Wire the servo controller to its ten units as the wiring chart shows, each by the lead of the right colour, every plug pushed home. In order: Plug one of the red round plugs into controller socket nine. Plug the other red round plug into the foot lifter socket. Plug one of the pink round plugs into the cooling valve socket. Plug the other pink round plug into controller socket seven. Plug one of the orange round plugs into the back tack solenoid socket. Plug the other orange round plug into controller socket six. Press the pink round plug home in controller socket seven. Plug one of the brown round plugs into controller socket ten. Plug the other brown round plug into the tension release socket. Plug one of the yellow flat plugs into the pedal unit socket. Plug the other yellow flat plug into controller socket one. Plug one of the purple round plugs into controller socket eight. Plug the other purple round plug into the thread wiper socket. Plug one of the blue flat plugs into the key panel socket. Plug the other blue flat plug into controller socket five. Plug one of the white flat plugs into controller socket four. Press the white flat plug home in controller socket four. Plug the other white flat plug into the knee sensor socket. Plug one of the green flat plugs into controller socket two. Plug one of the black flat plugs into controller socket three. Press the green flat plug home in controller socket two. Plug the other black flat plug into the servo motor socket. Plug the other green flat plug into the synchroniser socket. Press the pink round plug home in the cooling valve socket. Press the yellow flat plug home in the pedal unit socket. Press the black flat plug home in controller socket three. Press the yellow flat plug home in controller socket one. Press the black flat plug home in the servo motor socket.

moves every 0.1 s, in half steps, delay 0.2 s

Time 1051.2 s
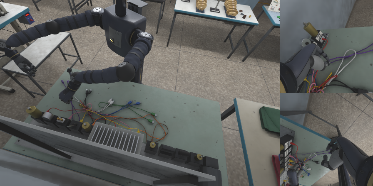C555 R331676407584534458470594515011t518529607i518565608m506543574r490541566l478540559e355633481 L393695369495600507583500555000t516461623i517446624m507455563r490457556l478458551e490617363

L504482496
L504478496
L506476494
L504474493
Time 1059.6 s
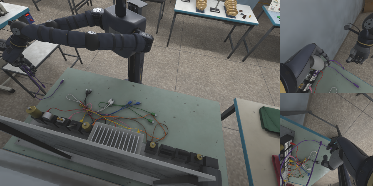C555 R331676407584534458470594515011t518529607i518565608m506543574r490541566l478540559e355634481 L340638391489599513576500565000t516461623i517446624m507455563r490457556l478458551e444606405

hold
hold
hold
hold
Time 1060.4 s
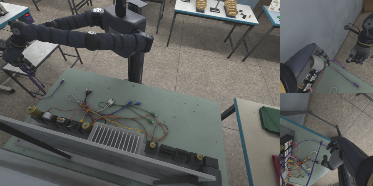C555 R331676407584534458470594515011t518529607i518565608m506543574r490541566l478540559e355634481 L340638391489599513576500565000t516461623i517446624m507455563r490457556l478458551e444606405

L523498509500504500500
L530496513499506499500
L535498519497506497500
L539500520497506497500
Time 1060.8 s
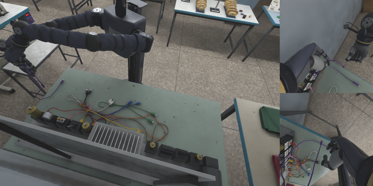C555 R331676407584534458470594515011t518529607i518565608m506543574r490541566l478540559e355634481 L344638393489599512577500563000t516461623i517446624m507455563r490457556l478458551e449603398

L542500523497508497500
L542500523497508497500e534478469
L542500523499508499500e531478475
L541498521500508497500
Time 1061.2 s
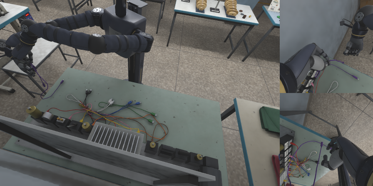C555 R331676407584534458470594515011t518529607i518565608m506543574r490541566l478540559e355633481 L352638398492599510581501559000t516461623i517446624m507455563r490457556l478458551e456600390

L541496521499508496500
L539496520497506497500
L539500520497506497500
L541502521499506499500
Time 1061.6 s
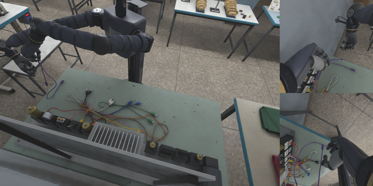C555 R331676407584534458470594515011t518529607i518565608m506543574r490541566l478540559e355634481 L361638402494599509584500555000t516461623i517446624m507455563r490457556l478458551e463596386

L541506521499506499500
L539508520
L539510520e524488487
L541512519
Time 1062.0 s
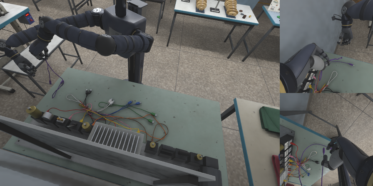C555 R331676407584534458470594515011t518529607i518565608m506543574r490541566l478540559e355634481 L369639407495600508586501551000t516461623i517446624m507455563r490457556l478458551e468595382

L541512519
L541512519
L540512517
L541512519
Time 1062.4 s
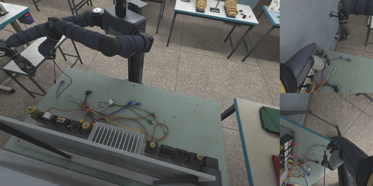C555 R331676407584534458470594515011t518529607i518565608m506543574r490541566l478540559e355634481 L378641411495600508586501551000t516461623i517446624m507455563r490457556l478458551e473593379

L541510519
L541510521e520490494
L539514520e517490494
L537518517
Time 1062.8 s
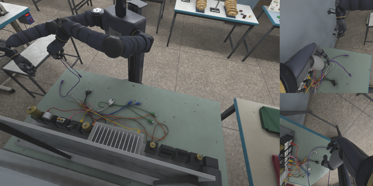C555 R331676407584534458470594515011t518529607i518565608m506543574r490541566l478540559e355634481 L387644415495600508586501551000t516461623i517446624m507455563r490457556l478458551e478592377

L531526509
L524536499
L513540490
L506540483
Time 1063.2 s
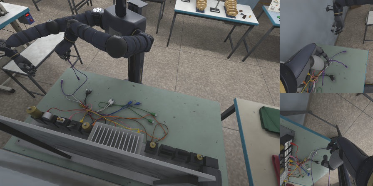C555 R331676407584534458470594515011t518529607i518565608m506543574r490541566l478540559e355634481 L394648418495600508586500551000t516461623i517446624m507455563r490457556l478458551e481593375

L503540477
L504538476
L504536473e510516487
L504536473e511516489
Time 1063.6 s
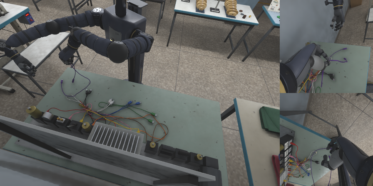C555 R331676407584534458470594515011t518529607i518565608m506543574r490541566l478540559e355634481 L395657414495600508586500551000t516461623i517446624m507455563r490457556l478458551e482598371

L504536473
L504538473
L502538473
L502538473
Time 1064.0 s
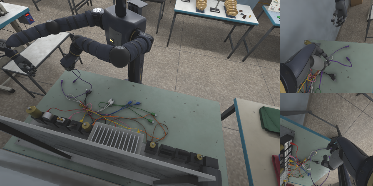C555 R331676407584534458470594515011t518529607i518565608m506543574r490541566l478540559e355634481 L396665408495600508586500551000t516461623i517446624m507455563r490457556l478458551e484602369

L502538473
L503540475
L503538477e506518492
L502538476e507516493
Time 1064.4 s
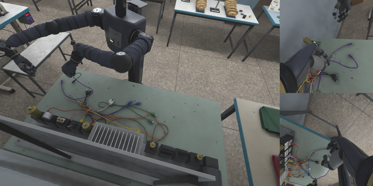C555 R331676407584534458470594515011t518529607i518565608m506543574r490541566l478540559e355634481 L397673402495600508586500551000t516461623i517446624m507455563r490457556l478458551e486608366

L502538476
L503540477t502477490
L503538477
L502540479
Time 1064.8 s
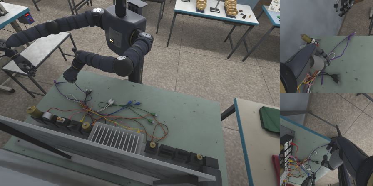C555 R331676407584534458470594515011t518529607i518565608m506543574r490541566l478540559e355634481 L397682397495600508586500551000t516461623i517446624m507455563r490457556l478458551e487612364

L502542482
L502540482
L502534484
L501528490e499512499
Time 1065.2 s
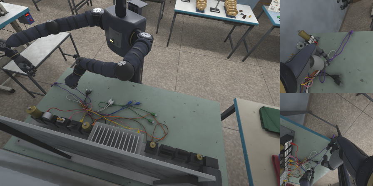C555 R331676407584534458470594515011t518529607i518565608m506543574r490541566l478540559e355634481 L397690393495600508586500551000t516461624i517446624m507455563r490457556l478458551e488618363

L501522493
L500516497
hold
L500502500
